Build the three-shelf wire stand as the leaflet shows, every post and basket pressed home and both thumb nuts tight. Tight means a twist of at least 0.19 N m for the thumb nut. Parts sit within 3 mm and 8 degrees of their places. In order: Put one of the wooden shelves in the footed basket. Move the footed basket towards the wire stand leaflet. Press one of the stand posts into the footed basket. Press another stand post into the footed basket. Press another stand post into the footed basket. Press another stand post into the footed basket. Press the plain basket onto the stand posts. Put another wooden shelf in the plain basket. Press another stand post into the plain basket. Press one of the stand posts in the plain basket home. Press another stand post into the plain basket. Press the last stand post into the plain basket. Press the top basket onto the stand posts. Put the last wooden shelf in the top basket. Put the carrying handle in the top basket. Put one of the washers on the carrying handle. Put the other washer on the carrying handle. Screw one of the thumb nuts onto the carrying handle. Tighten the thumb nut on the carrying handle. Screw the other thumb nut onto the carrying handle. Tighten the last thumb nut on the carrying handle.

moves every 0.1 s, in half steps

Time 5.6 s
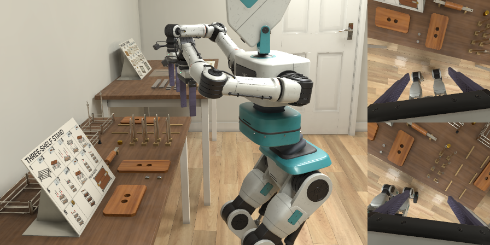C518 R488611729499600500474500597128e542553780 L502617653500600501475499597128e522574584

hold
B500500504
B500500513
B500500525
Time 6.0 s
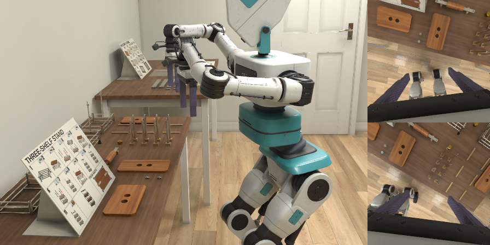C518 R486611726499600500472500596128e540553779 L502617650500600501473499596128e523574583

R499500497 B500500538
L499500497 B500500550
B500500559
B500500567
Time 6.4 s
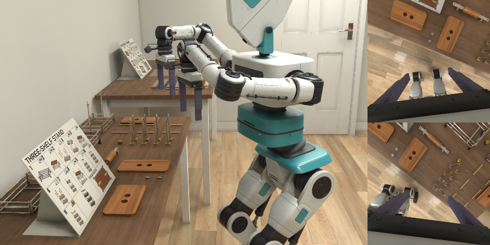C518 R477611708499600500457500590128e523552770 L505617635500600501458499591128e535574574

R498500499 B500500572
B500500575
B500500576
B500500575
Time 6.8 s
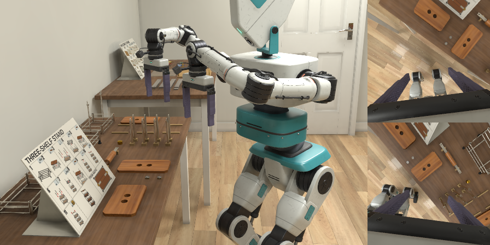C518 R468612680500600500438500578128e500552751 L513617616500600501438499579128e556574562

B500500571
B500500565
B500500557
B500500547
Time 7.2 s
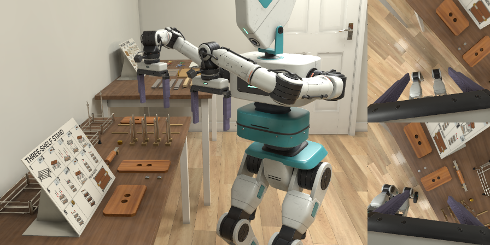C518 R467611656499600500424499565128e484552731 L522617601500600501425499566128e576574557

B500500536
R501500503 B500500524
L499500502 B500500511
B505500502
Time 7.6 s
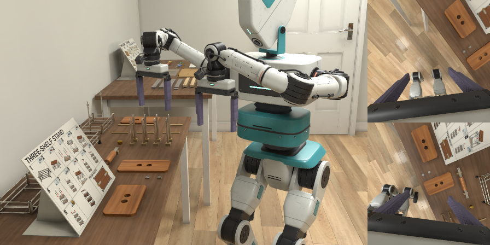C518 R468611648499600500420499560128e479552722 L526617597500600501421499561128e584574556

R499500502 B514500499
B526500499
B538500499
B548500499
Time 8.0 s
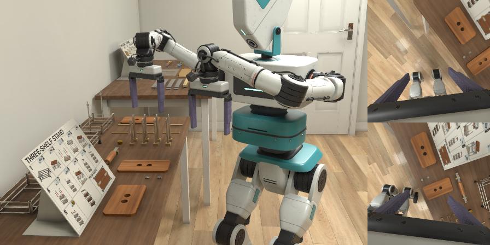C518 R460611639499600500420500561128e473553715 L518617587499600500421499561128e578574548

B556500499
B561500499
B564500499
B565500499
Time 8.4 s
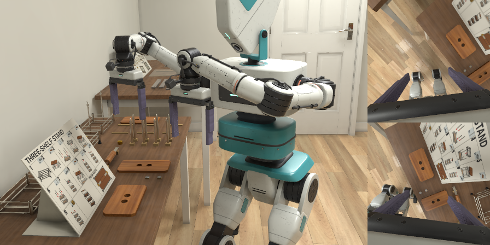C518 R443611618499600500421500561128e457553694 L501617566500600501421499562128e561574527

B563500499
B559500499
B553500499
B546500499
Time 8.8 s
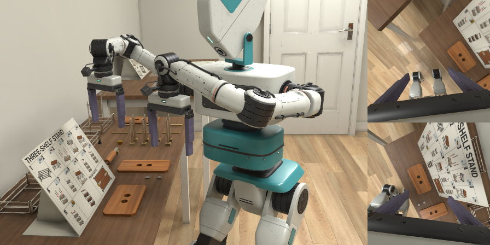C518 R428612598499600500421500561128e442553674 L486617546500600501421499562128e545574507

B536500500
B525500500
B513500500
B504500496
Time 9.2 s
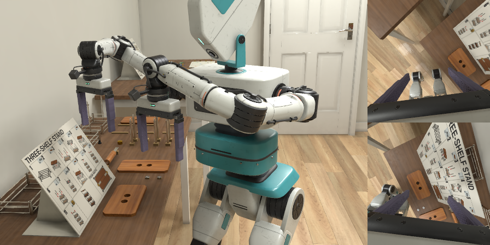C518 R422612591500600500421500561128e434552665 L480617539500600501422499562128e538574497

B500500487
B499500473
R499500502 L499500502 B500500459
B500500447
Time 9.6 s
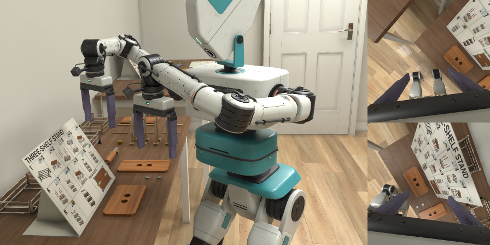C518 R422611604499600500427500568128e440553673 L475617546500600501428499569128e530574498

R501500503 L499500502 B501500437
L499500502 B501500431
B500500428
B500500427
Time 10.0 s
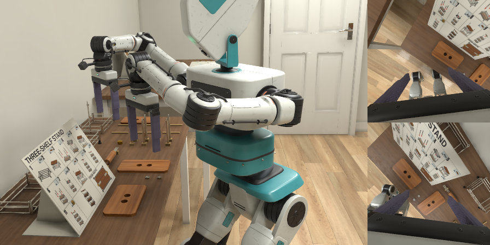C518 R425611630499600500443500582128e456553694 L464617563500600501444499583128e510574505

B500500430
R500500500 B500500436
B500500444
R500500500 B500500455
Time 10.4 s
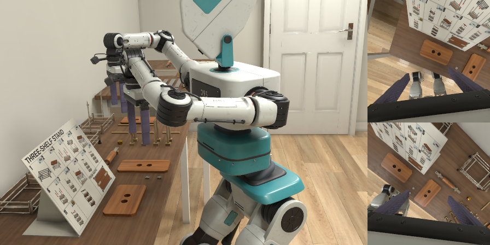C518 R433611653499600500459500591128e476553711 L459617580500600501460500592128e491574514

B500500468
L499500497 B500500482
R499500497
hold
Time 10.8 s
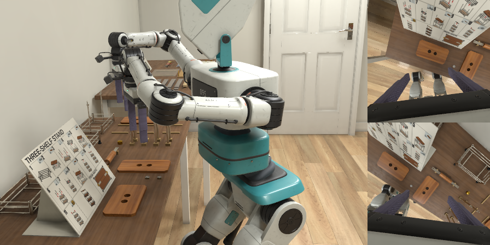C518 R435611658499600500463500593128e484553715 L458617584500600501465499593128e486574518

L501500498
hold
hold
hold
R497504505500504500500 L497504501499502502500
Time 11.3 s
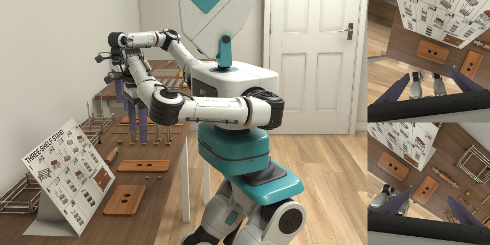C518 R435612658499600500464500593128e483553715 L458617583500600501464499593128e486574518

R491508511500512500493 L496510500500502504492e503490495
R483516520500520500500 L494520501500504507500e508482488
R478522527500528500488 L490526501499506509486e509482487
R473526531500532500500 L487530501498508511500
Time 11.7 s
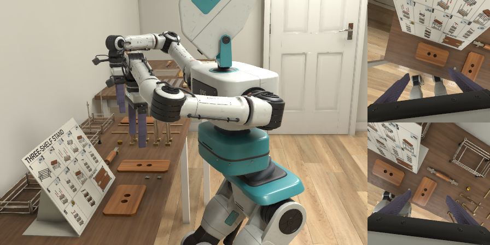C518 R431615663500600500480500598116e483555716 L456622584494600500468498595120e487572516

R470526533500534500494 L487530501500508512480
R470526533500536500500 L490534501500508512500
R468524532502536501495 L489534502497508512494
R471524531502534501500 L489532502497508512500
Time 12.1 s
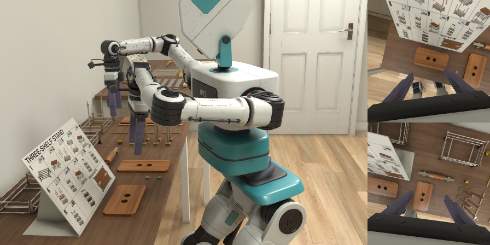C518 R425621670500600501507499600105e483558717 L454629584485599499474497597102e487574514

R471524531500534500495 L489532502500508512494
R471526531500534500500 L489532502500508512500
R471526531502534501494 L489532502500508512494
R471524531501534503500 L487532501499508513500
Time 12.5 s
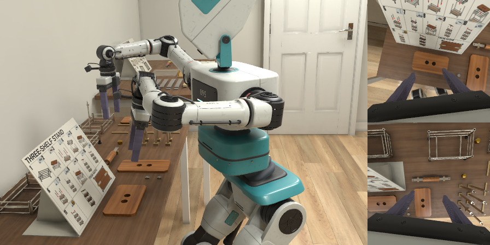C518 R418627676500600500532500595094e481560717 L451636584476597500481495598090e487578513

R472524532501534503495 L487532501497508512494
R472526532500534500500 L489530502498508511500
R471526531500536500494 L490530501500508512493e502508494
R468526532502536501500 L488532500500506512500
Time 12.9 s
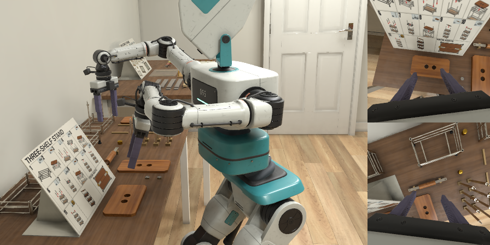C518 R412632683500600500556500583083e480560716 L449643585468595500487495599077e487580512

R468524532502534501495 L489532502500508512494
R468526532500534500500 L489534502498508511500
R468524532499534502494 L489532502497508512494
R468524532501534503500 L489532502499508513500
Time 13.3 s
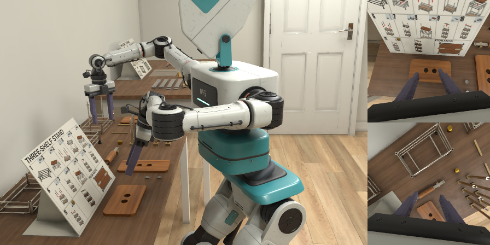C518 R405638691500600500576500565072e476560714 L447650585459591501493496600065e487584511

R469524530502534501495 L491532504500508512494
R471524531500534500500 L490530501500508512500
R471526531500534500495 L491530504499508513494
R471526531500534500500 L490530505499508513500
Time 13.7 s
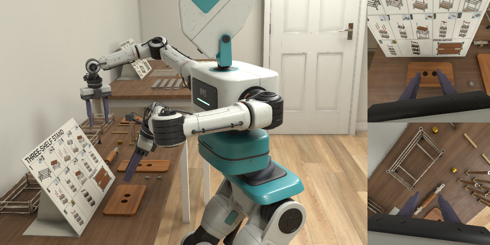C518 R399643697501600500590499543062e471560711 L444657586451587503500496600053e488588510

R471526531501534503494 L490530505498508511494
R471526531501534503500 L489530502498508511500e499512502
R472526529502536501495e476514482 L489530502500508512494
R472524529500536500500 L489530502500508512500
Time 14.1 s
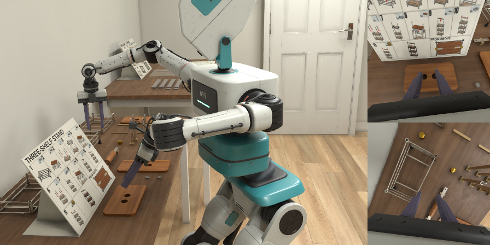C518 R393649704501600501598499518051e466563707 L442664586444583505506498600041e488591511

R469522530499534502495 L492528502499506513494
R471528531500532500500 L493532503497506512500
R470522528502530501500 L491528504498508511500
R479514522502522501500 L492520502500506507500
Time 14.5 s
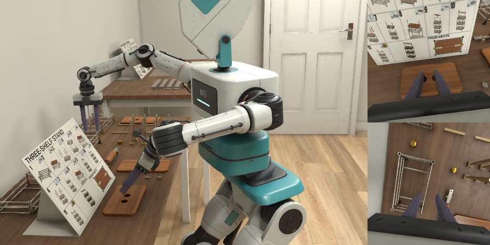C518 R387654710501600501600499494046e459567702 L440670587438578507511500599035e488595511

R487508513501514503500 L494512501500504504500
R494506506499508502500 L497506501
R498502503500502500503 L499502502500500500503
hold
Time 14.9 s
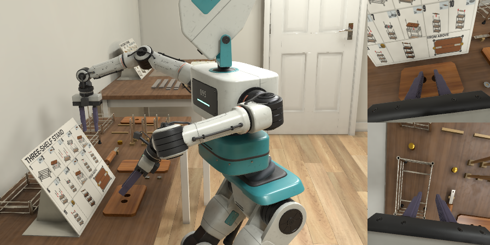C518 R385655711500600500599500490046e457568701 L439671587437577508512500599035e488597511

hold
R500500500500500500497
L500500500500500500495
hold
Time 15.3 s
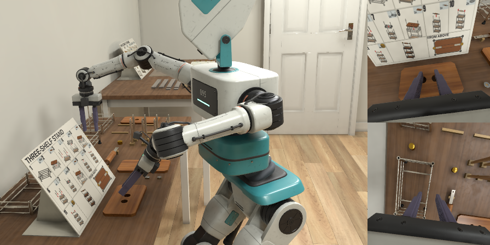C518 R385655711500600500599500490044e457568700 L440671587437577508512500599038e488597511

hold
L501500498500500500505
hold
L499502497
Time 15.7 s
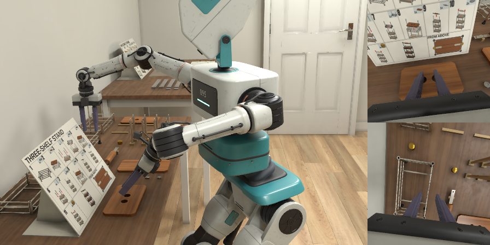C518 R385655711500600500599500490044e457568700 L440671587437577508512500599033e488597511

L501504498
L501508498
L501510498
L501510498
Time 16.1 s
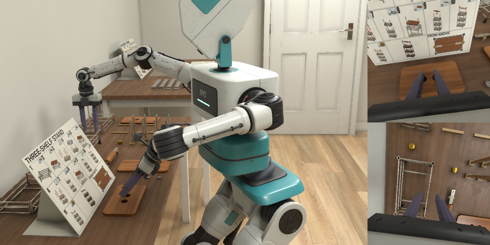C518 R385655711500600500599500490044e457568700 L440673587437577508512500599033e488598511

L503510499
L503510499
L501510498
L501510498
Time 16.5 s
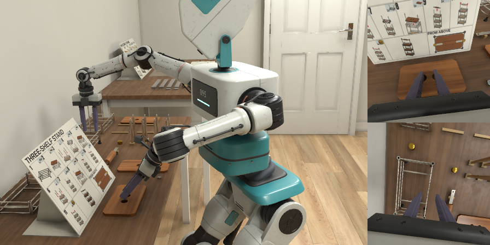C518 R385655711500600500599500490044e457568700 L440675586437577508512500599033e489599511

L500510500
L500508500501500503500
L500508500
L501508498500500500500
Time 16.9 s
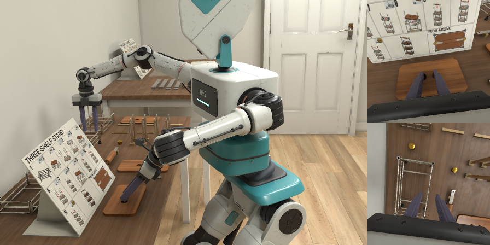C518 R385655711500600500599500490044e457568700 L440677586436576508512500599033e489601511

L500506500
L500506500
L500506500
hold
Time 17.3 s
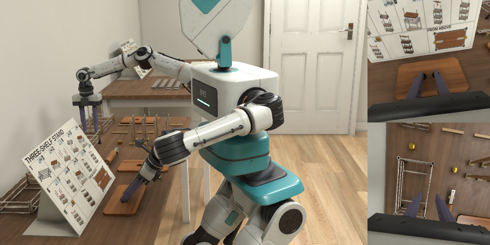C518 R385655711500600500599500490044e457568700 L440678586436577508512500599033e489602511

hold
hold
L500500500500500500493
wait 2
L500500500500500500504
L500500500500500500493
hold
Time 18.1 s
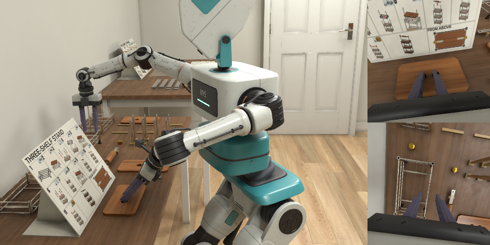C518 R385655711500600500599500490044e457568700 L440678586436577508512500599027e489602511

hold
hold
L500500500500500500493
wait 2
L501500498500500500493
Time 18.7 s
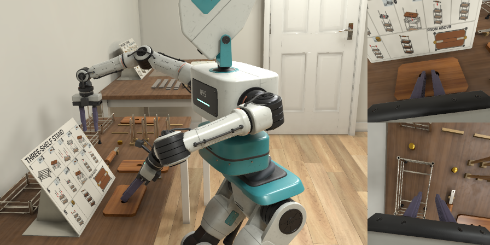C518 R385655711500600500599500490044e457568700 L440678586436577508512500599018e489602511

L501500498500500500504
L500500500
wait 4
R500504500500500500486 L500492500
R500510500 L500484500
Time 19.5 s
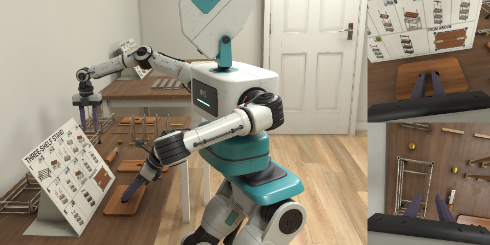C518 R385655711500600500599500490044e457569700 L441678586436577508512500599018e489602511

R500516500 L501468498e498474496
R500520500 L502454497
R500524500 L502442489
R503528499500502500500 L502440478
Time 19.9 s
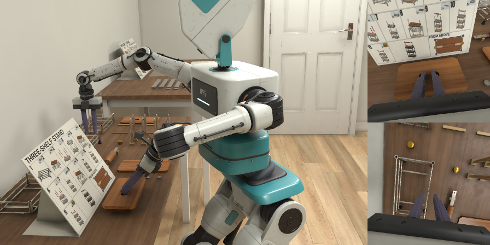C518 R386659711501600500599499490030e456570700 L441669585436577508512500599018e489595508

R501526498 L502444459e518456457
R499524497 L503454440
R498522499 L504468419
R500522500 L507478407
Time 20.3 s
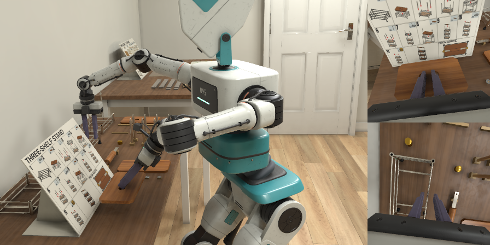C518 R386665711501600500599499489030e455572699 L442659573436577508512500599018e496588496

R500520500 L507480403e568472420
R498520499 L508480406
R498520499 L508480406
R501520498e489496484 L510480407e584476439
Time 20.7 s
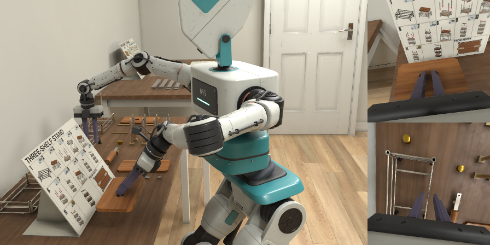C518 R385669711501600500599499489030e454574699 L443655552436577508512500599018e512583479

R504522498e479486465 L508482406
R499516502e476482456 L507484403
R497506505502500501500 L507484403
R498502503 L505482411
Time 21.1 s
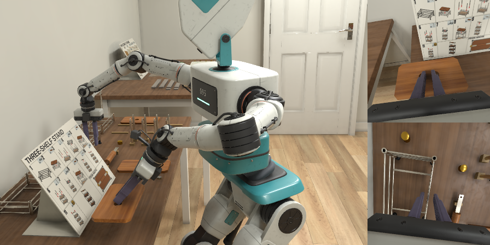C518 R385673711500600501599500489030e450572692 L445651531436576508513499599018e532578468

L502490444
L500496481
hold
hold
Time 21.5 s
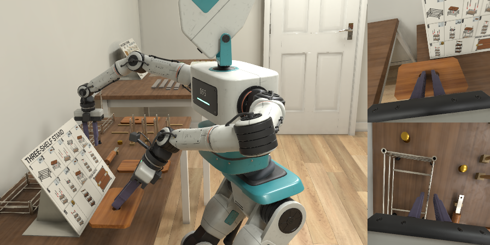C518 R385673711500600501599500489030e450572692 L445650524436577508512500599018e538578466

R500500500499500502470 L500498500
hold
hold
hold
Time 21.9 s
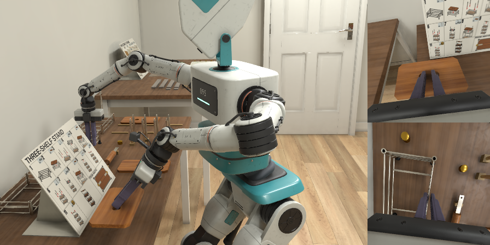C518 R385673711499600501599501489004e450572692 L445650524436577508512500599018e538578466

hold
hold
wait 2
R501492498
R501484498
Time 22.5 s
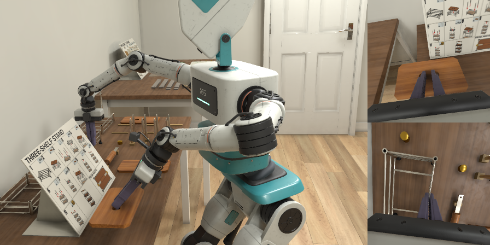C518 R386672711501600500599500489003e450572692 L445650524436577508512500599018e538578466

R497468498502500501500
R498454496
R497444493
R500442493
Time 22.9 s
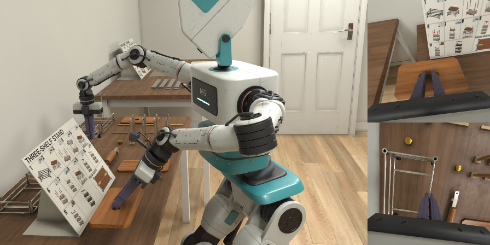C518 R386663710500600501599500489003e452566692 L445650524436577508512500599018e538578466

R510442488
R524444477
R539454461
R553468446
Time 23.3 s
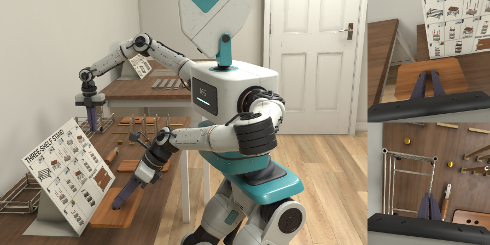C518 R392653703500600502599500489003e458554694 L445650524436577508512500599018e538578466

R565480439
R572484439
R579488443e556458517
R584492447e560470529
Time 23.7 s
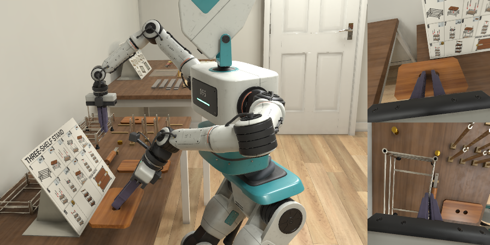C518 R408650691500600502599500489003e469541695 L445650524436577508512500599018e538578466

R587496453e561476531
R587496460e559480530
R588498466e557484529
R589498469e557488529
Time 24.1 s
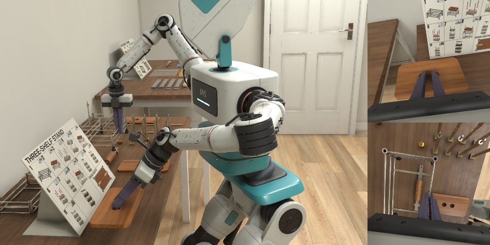C518 R427650682500600501599500489003e482536701 L445650524436577508512500599018e538578466

R590500470e560494529
R592500471e561504534
R591498473e561504531
R583496474e557506527
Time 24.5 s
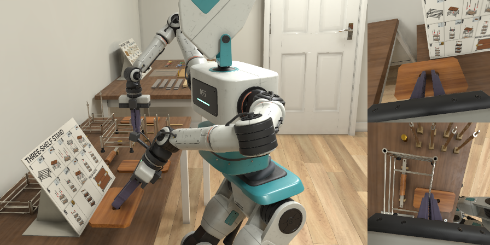C518 R447650676500600501599500489003e495535707 L445650524436577508512500599018e538578466

R561496482
R538496489
R518498495
hold
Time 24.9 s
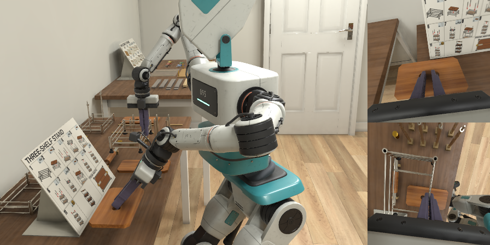C518 R454650674500600501599500489003e501535709 L445650524436577508512500599018e538578466

hold
hold
R500496500501500503500e508514514
Re512538536
Re513556546
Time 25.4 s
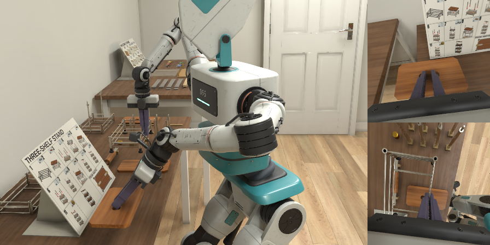C518 R454649674500600501599500489003e502539713 L445650524436577508512500599018e538578466

R498500499499500502500e511562545
Re510564540
R500498500e508562536
Re507560530
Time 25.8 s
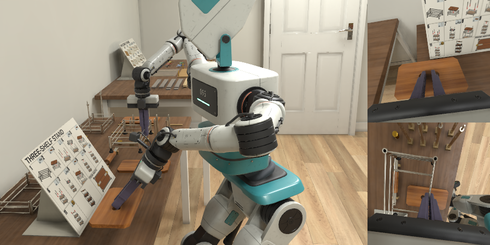C518 R454649674500600501599500488003e504552722 L445650524436577508512500599018e538578466

Re506558525
R500498500e503556521
Re501552517
Re501548513
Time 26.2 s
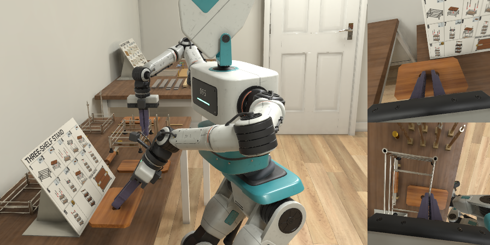C518 R454649674500600501599500489003e505565727 L445650524436577508512500599018e538578466

Re501546510
Re502544508
Re500540507
Re500534504
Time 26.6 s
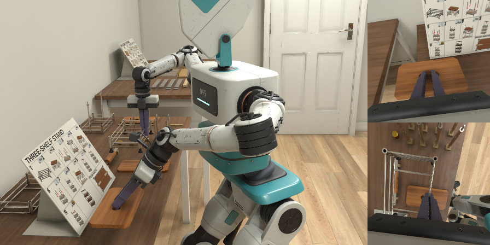C518 R454649674500600501599500489003e505574729 L445650524436577508512500599018e538578466

hold
hold
hold
R499498497
R502498485 L501498498
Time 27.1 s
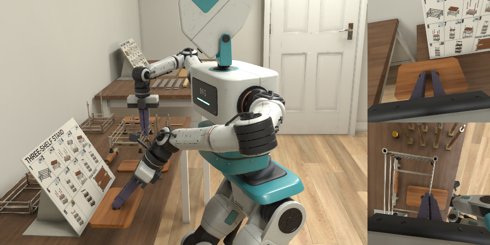C518 R454649674500600501599500489003e504577729 L445650524436577508512500599018e538578466

R508500469 L500500496
R514504445 L498500492
R518508424 L498500489
R518510409499498502500 L499498487
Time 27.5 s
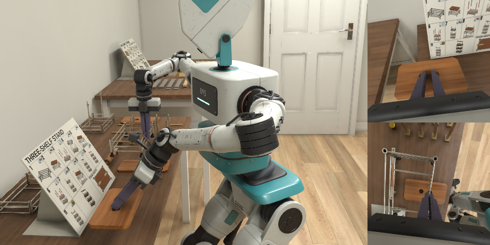C518 R457651663500600501599500488003e494580727 L445650522436577508512500599018e539578466

R515510405497498501500 L500498486
R514512404 L501498487
R510512402497498501500 L500498488
R510512399 L499498490
